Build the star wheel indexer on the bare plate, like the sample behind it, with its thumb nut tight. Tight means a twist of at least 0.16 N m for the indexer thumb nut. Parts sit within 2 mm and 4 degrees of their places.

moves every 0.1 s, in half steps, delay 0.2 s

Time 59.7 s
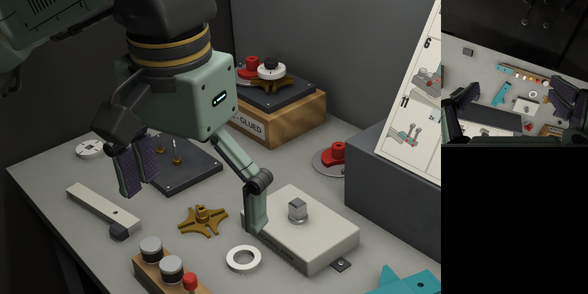C533 R484587359500600500418500557120e421567408

hold
B504500500
B515500500
B530500500
B544500501
B555500501
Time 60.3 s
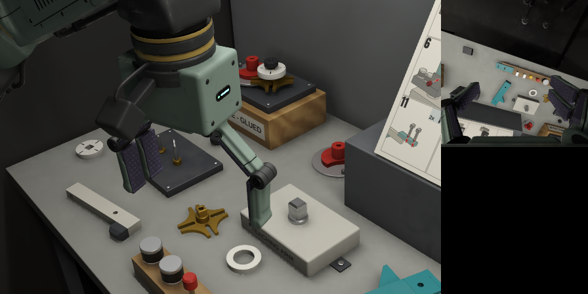C533 R486586362500600500418500557120e422567409

B562500501
B562500500
B559500501
B552500501
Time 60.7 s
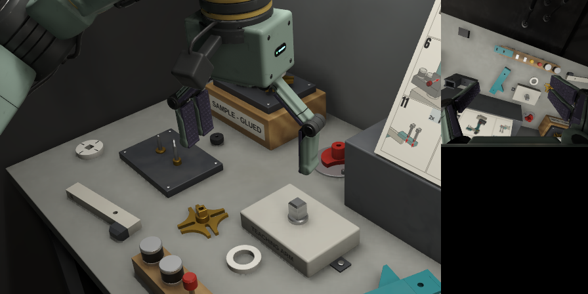C533 R500587382500600500418500557120e434567427

B542500501
B529500500
B513500500
hold
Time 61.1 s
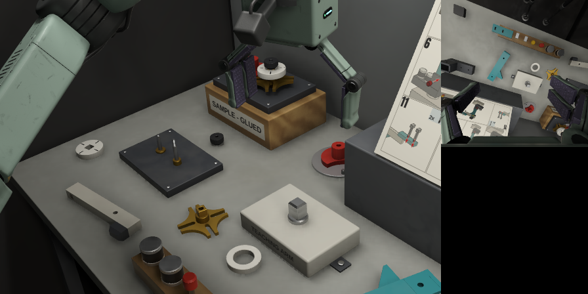C533 R512587399500600500418500557120e446567446

hold
hold
hold
hold
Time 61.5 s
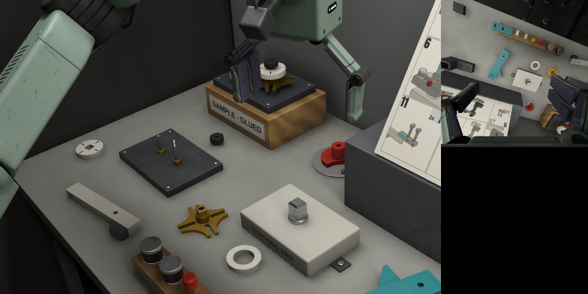C533 R512587400500600500418500557120e448567448

hold
R492504512500500500460
R485510529500498500460e466496516
R475518548500498500460e443492525
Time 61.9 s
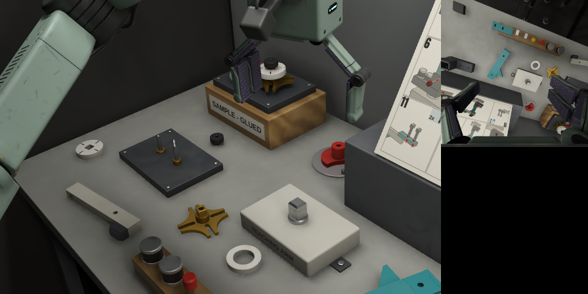C533 R512587400500600500418500557120e448567448

R468524558500496500460e439504531
R466526565500496500460e442520534
R470526567500498500460e440512528
R472524569500498500468e433498520
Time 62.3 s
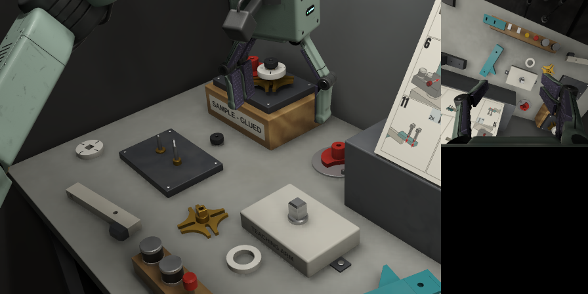C533 R507591410500600500417500555092e439567453

R473522567500496500500e442502518
R475524569e453518519
R477526569501496502500e457520518
R479528571e448504510
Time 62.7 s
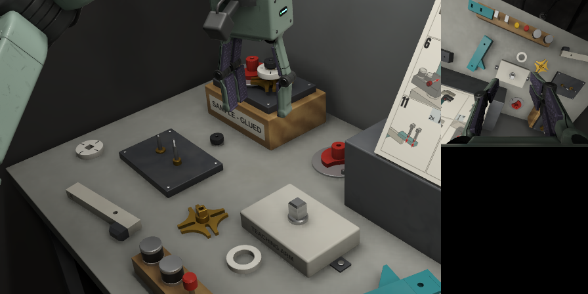C533 R501596425501600500416501554055e426569458

R482526571500496500500e447496506
R482526571500496500500
R485526568
R489522554500498500500
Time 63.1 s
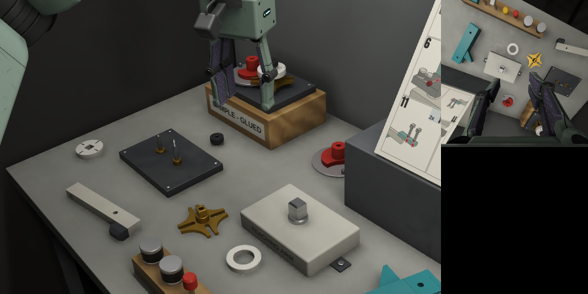C533 R497602440500600500414500551055e416571461

R491516539
R496508520
R499502508
hold
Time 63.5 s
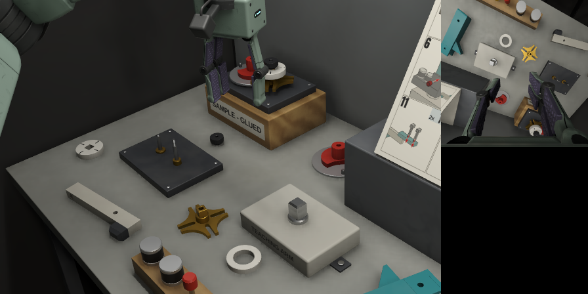C533 R494606450500600499414501550055e411575463

R500500500
hold
hold
R499500498
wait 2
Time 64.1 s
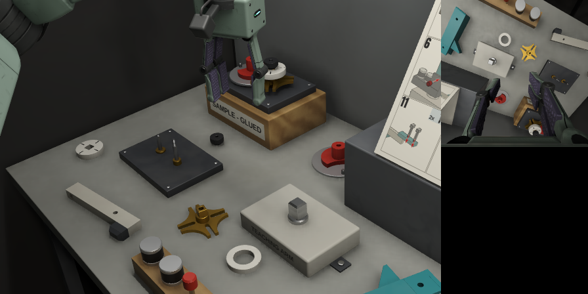C533 R495606450500600500414500550055e410576463

hold
R515504511500500500495
R529510525
R542516540500502500500
R551518551
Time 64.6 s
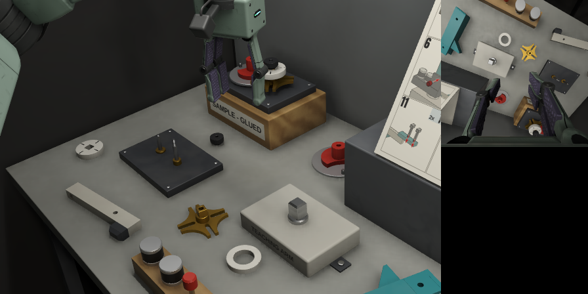C533 R495606451500600500414500550055e411576463

R555522553500504500500
R558526553
R557532551502502499500
R556534550503502497500
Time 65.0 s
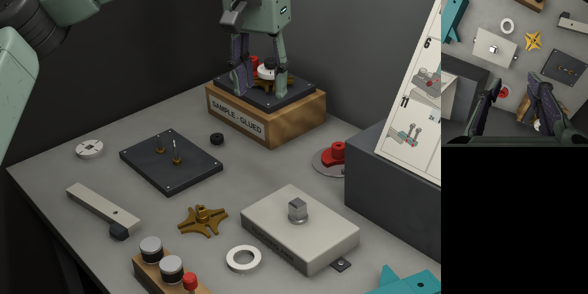C533 R505610460500600499414500552050e420578463

R554540546502504499500
R553546541502504499500
R550552537
R547558534502502499500
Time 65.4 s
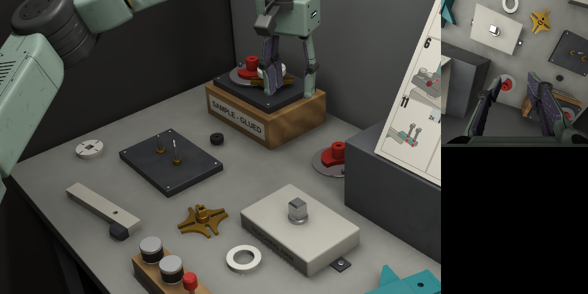C533 R517617471500600499416500554050e431582461

R543564532502504499500
R540566529
R539568527502504499500
R538568526
